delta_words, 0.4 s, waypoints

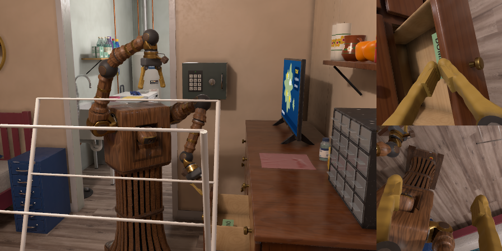R -164 132 1519, 0 100 0, -80 0 -59, 100. L 74 667 1571, 42 70 -58, -82 57 10, 0. Camera 1427, 0 20 98, 100 1 0

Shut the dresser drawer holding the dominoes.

R left 1 up 1 near 1 tipaway 0 L left 10 down 70 tipaway 3 ccw 2 tipright 15
